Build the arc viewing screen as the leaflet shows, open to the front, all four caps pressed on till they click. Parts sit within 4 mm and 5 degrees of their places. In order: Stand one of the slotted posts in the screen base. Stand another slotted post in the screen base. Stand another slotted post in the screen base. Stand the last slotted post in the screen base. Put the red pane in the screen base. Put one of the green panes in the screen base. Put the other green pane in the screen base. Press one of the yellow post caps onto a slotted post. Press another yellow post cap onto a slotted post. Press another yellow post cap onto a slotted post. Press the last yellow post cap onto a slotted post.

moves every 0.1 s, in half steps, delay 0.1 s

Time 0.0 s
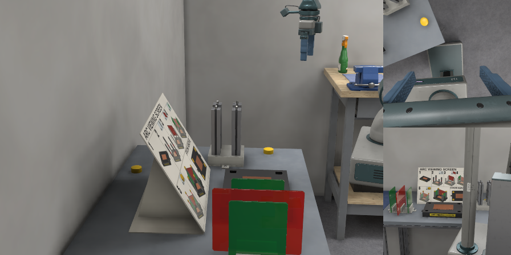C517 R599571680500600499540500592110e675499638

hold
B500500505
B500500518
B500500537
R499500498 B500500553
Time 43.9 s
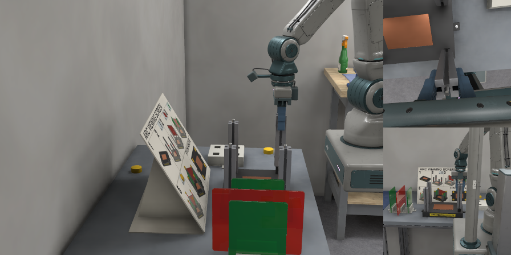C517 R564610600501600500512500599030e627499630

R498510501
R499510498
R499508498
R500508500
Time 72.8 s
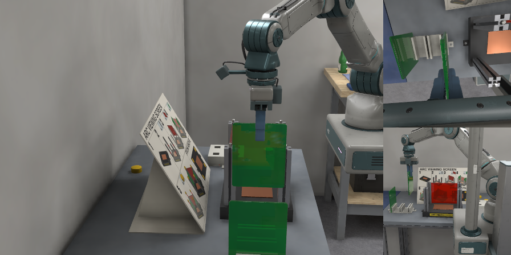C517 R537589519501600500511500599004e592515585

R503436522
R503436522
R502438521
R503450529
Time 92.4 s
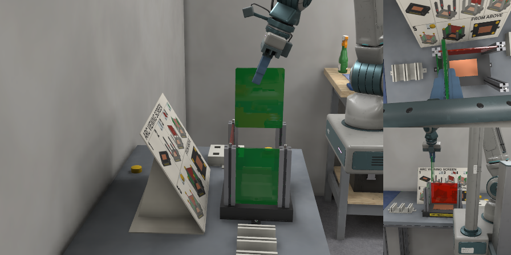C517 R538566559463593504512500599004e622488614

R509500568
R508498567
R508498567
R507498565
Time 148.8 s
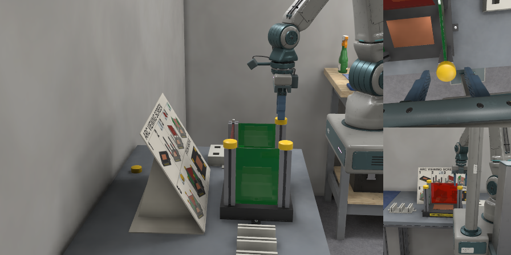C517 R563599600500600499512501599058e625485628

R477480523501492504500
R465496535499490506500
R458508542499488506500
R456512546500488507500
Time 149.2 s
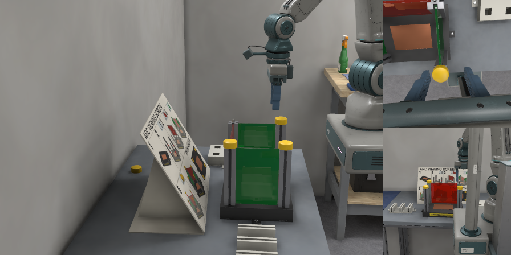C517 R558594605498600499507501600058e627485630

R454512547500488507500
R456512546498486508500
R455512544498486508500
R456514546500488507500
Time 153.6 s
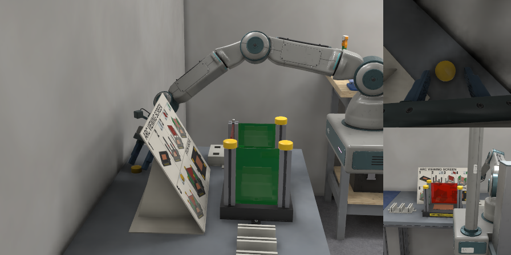C517 R450652630459581459429500570058e551558657

hold
R500500500
hold
R500502500500500500496
R501502497
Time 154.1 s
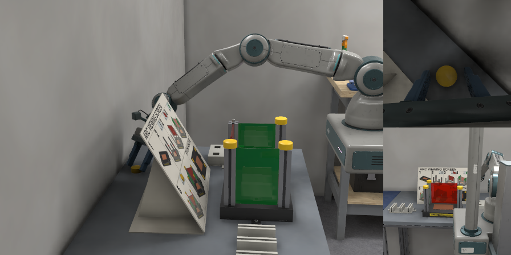C517 R449652629459581459429500570058e550560656

R499502496500500500492
R498502497
hold
hold
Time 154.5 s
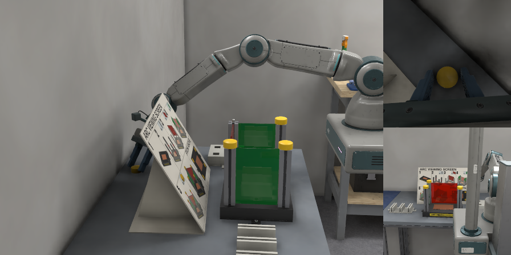C517 R449653628459581459429500570045e550560655

R500500500500500500460
R500500500500500500460
R500500500500500500490
R500498500500500500490
R500498500500500500490
hold
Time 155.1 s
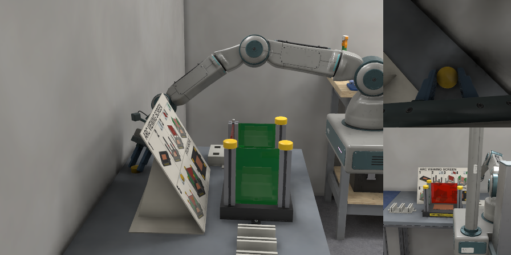C517 R449653628459581459429500570034e550560655

R501500502
hold
hold
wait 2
R504492507
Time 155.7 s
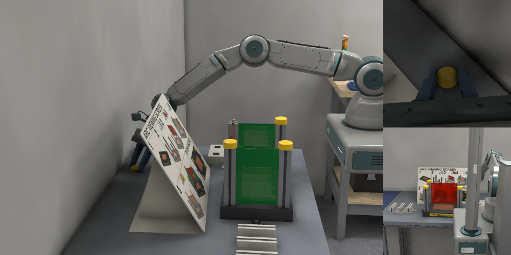C517 R449653628459581459429500570034e550560655

R508486516
R516478528
R521474536
R525474546
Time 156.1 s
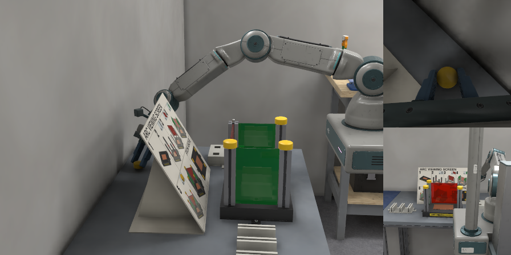C517 R452649632459581459429500570034e551557658

R528478549
R528480549
R526480547
R528480542
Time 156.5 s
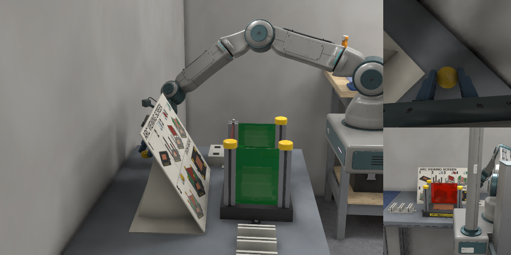C517 R457644643459581459429500570034e556549666

R528476539
R533472531500502500500
R534470523500504500500
R538466511500506500500
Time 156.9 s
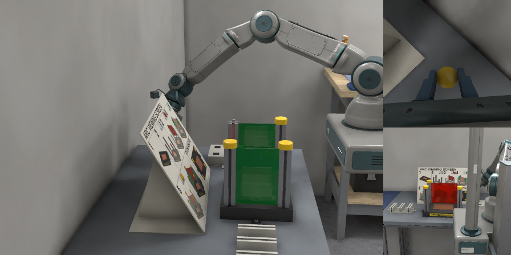C517 R464639651458581459430499571034e561542672

R539462501500506500500
R541458497500506500500
R543458496499506498500
R542460499499506498500
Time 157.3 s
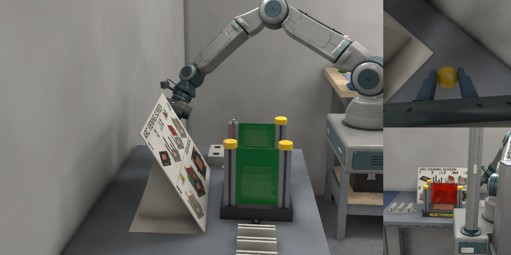C517 R473630651456581461433499575034e568531674

R542462499500506500500
R544462497500506500500
R546460496500504500500
R543460496499504498500
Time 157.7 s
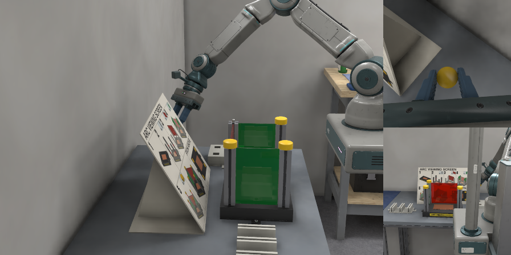C517 R482622651454581464437499578034e577520675

R540460495499506498500e539454479
R540462495500506500500e539454479
R542464494502506499500e542458484
R541460497500506500500e543460486
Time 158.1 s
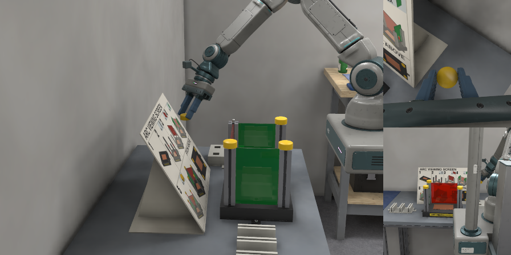C517 R491613650453581465440499580034e586510672

R540458495500506500500e546460482
R538460489500506500500
R538468485499506498500
R535474477499510498500
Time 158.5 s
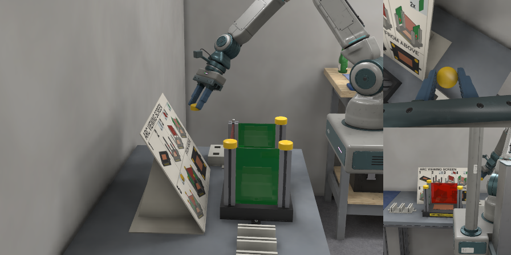C517 R500605648451581468445499583034e596501668

R533476471500514500500
R534478461500514500500
R532482455500514500500
R530484454500514500500
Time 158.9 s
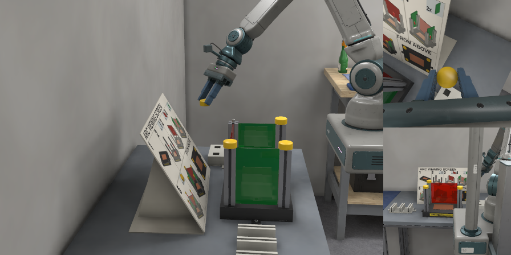C517 R508600641448581473453500588034e604495661

R530486454500514500500
R530484454500516500500
R530484454500516500500
R530484451502514499500
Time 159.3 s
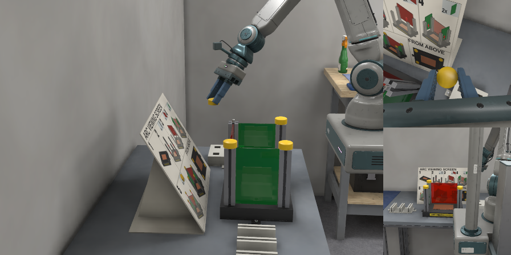C517 R514596631445581479464500593034e610490651

R530484451501514497500
R528486455499514498500
R527488461500514500500
R522490464500512500500
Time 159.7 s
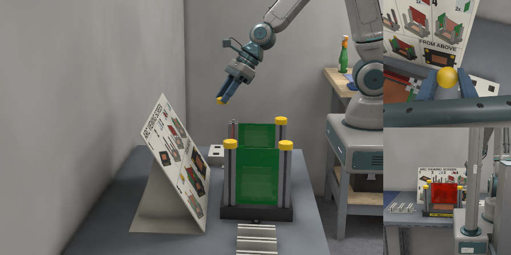C517 R520593621444582485474500597034e618486639

R518494462500508500500
R518498462500506500500
R517500457500504500500
R516504451
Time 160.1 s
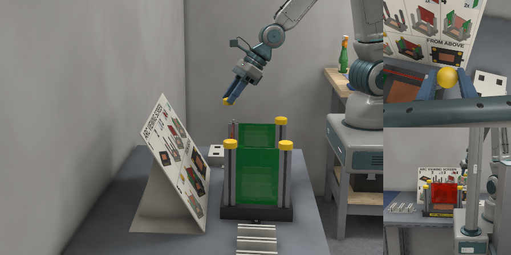C517 R525592613443581488480500598034e623485631

R512516453
R510526465
R507526481
R503522493
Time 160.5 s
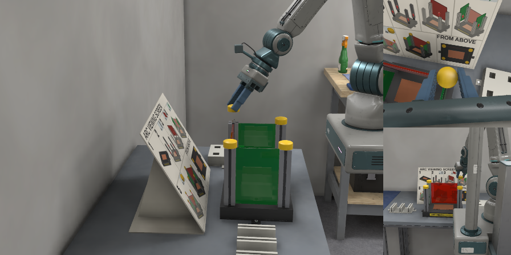C517 R527596604443581489480500598034e622486625

R500514500
hold
hold
hold
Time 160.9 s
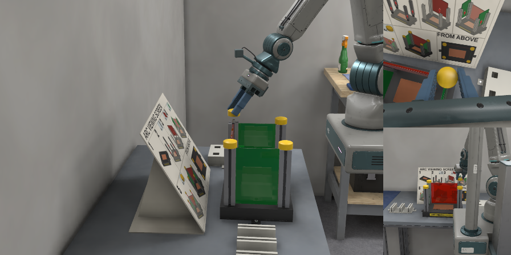C517 R527598604443581489480500598034e620486623

hold
R500500500
R500502500
R499504498
R499506498
R499504498
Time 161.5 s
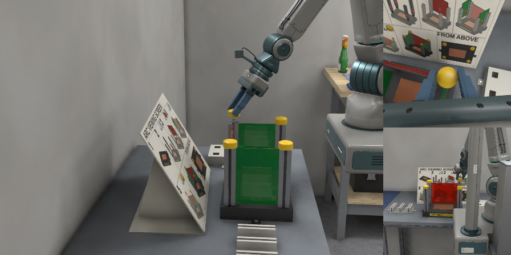C517 R527599604443581489480500598034e620487623

R502504499
R502504499
R500504500
R497504499
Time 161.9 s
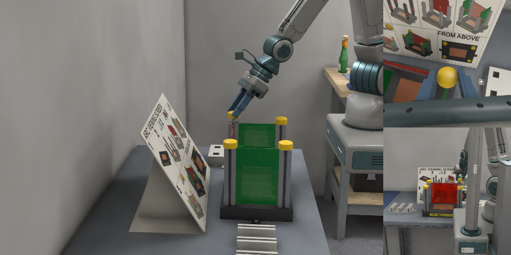C517 R527600603443581489480500598034e619487622

R499506498
R499506498
R500506500
R500506500
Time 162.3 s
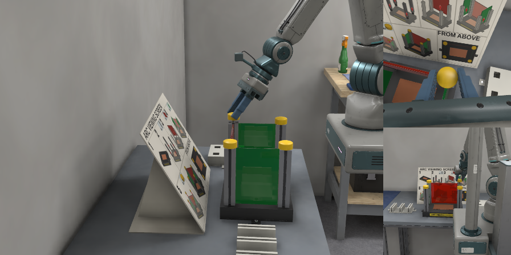C517 R527601603443581489480500598034e618487621

R501506502
R501504502
R501506502
R500508500
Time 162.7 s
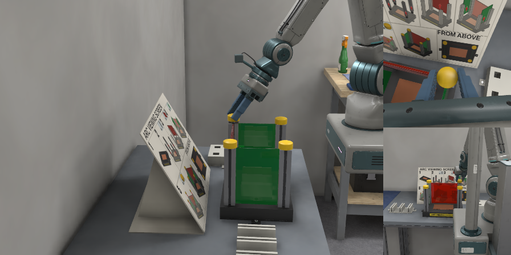C517 R527602603443581489480500598034e617487621

hold
R500504500
hold
R500504500
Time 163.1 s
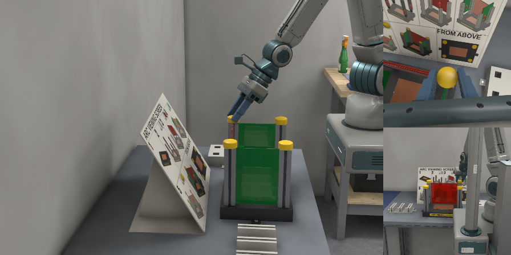C517 R527603603443581489480500598034e616488621

hold
hold
hold
hold
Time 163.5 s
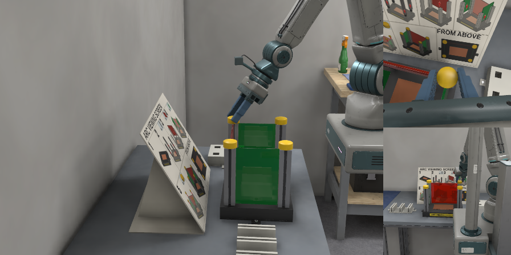C517 R527604603443581489480500598034e616488621

R502502499
R502504499
R502506499
R502508499
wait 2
R502504499
R502500499
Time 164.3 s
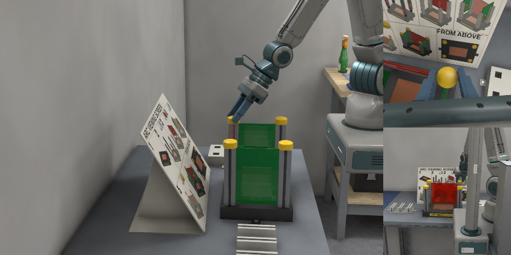C517 R527604603443581489480500598034e616488621

R502496499
R502492499
hold
hold
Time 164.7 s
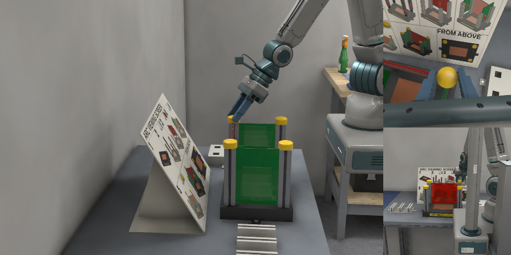C517 R527603603443581489480500598034e617488621

hold
R500502500
R500506500500502500523
R501506502
hold
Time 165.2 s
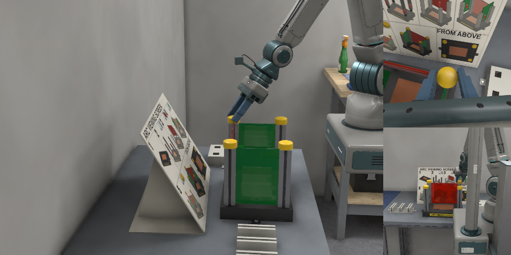C517 R527604603443581489481499598043e616488620

hold
hold
hold
R498488501
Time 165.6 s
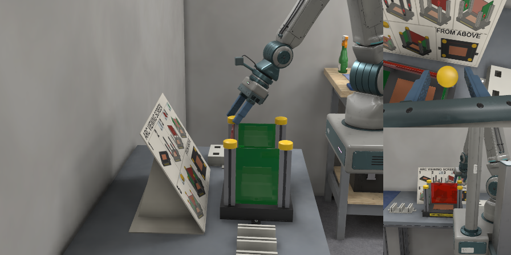C517 R527604603443581489481499598057e616488620

R498472501
R500456500
R501448502500500500505
R501446502501500497500
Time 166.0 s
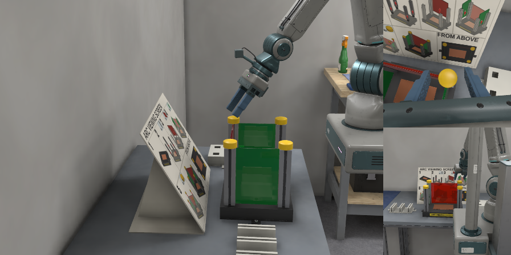C517 R527597603443581489481500598058e620487622

R501444502500502493511
R501442502501506490500
R504442502501508487511
R504442502502508484500
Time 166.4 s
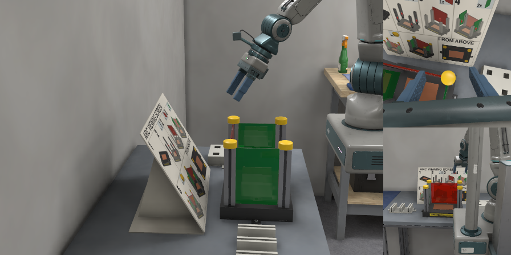C517 R528584604447585491484500599084e628485627

R504440502502508484510
R503442501503506486500
R503446501503506486511
R503446501502508484500
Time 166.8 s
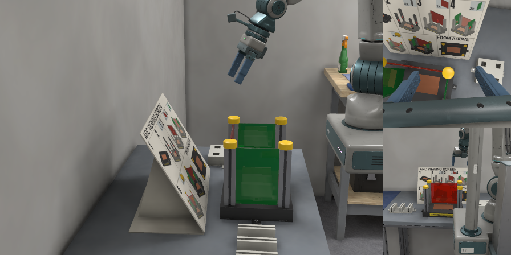C517 R529572604457590495489500599105e631484631

R501448502502508484504
R501460502501506487500
R500476500500504493500
R500488500501502497500
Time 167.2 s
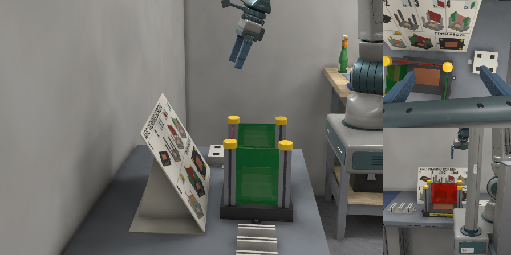C517 R529562604466594498494500600109e631484631

hold
hold
hold
hold
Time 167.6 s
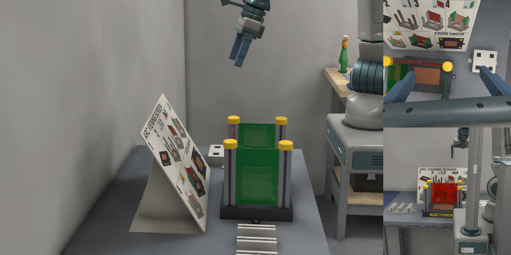C517 R529561604466594498494500600109e631484630

hold
hold
hold
hold
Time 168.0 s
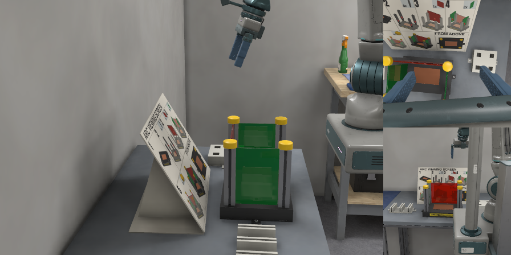C517 R529561604466594498494500600109e631484630

hold
hold
hold
hold
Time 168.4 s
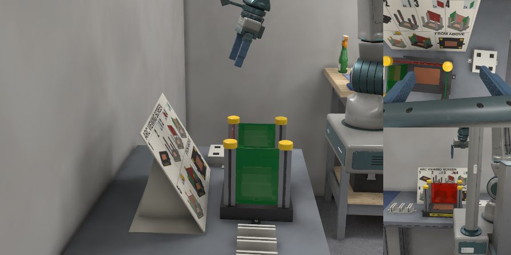C517 R529561604466594498494500600109e631484630

done
